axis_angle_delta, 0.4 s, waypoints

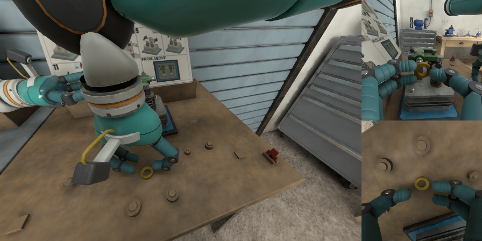R 331 6 27, 0 -1 -100, 38 93 -1, 31, tips 0 -25 130, 12 23 131, -12 23 131. L 516 79 130, -7 -100 2, -100 7 -1, 17, tips 0 19 130, 12 -15 131, -12 -15 130. Base. Head -17 40. Camera 190 -25 252, 73 -23 -64, -29 -96 0

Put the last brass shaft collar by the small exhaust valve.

right position: 0.0 -0.1 -0.4; rotation: 0.90 -0.18 0.40 0.1; gripper: 3.0; thumb: 0.0 0.0 0.0; index: 0.0 0.0 0.0; middle: 0.0 0.0 0.0
left position: 0.0 -0.2 0.0; rotation: 0.33 0.94 0.03 0.5; gripper: 0.2; thumb: 0.0 -0.5 -0.3; index: 0.0 0.6 -0.2; middle: 0.0 0.4 -0.2
base: 0.0 0.0 0.0
head: 0.1 0.0
